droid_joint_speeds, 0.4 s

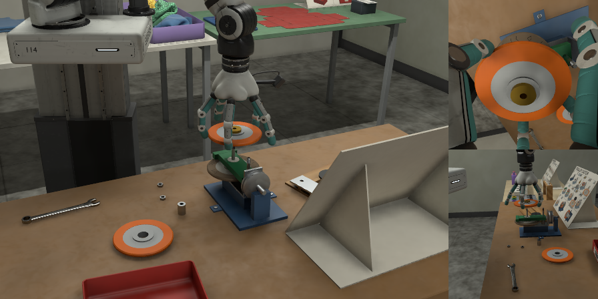R joints -58 36 107 0 37 108, 331 439 157, 0 0 -100, 65 -76 0, 117, tips 0 -67 147, 89 -29 145, 39 54 147, -39 53 147, -92 -30 145. Torso joints 861. Camera 1439 381 664, -89 3 -45, 3 100 1

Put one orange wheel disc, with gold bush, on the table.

[-0.17, -0.01, -0.08, 0.01, 0.08, 0.10, 0.35, 0.000, 0.000, 0.000, 0.000, 0.000, 0.000, 0.000, 0.000, 0.000, 0.000, 0.000, 0.000, 0.000, 0.000, 0.000, 0.000]
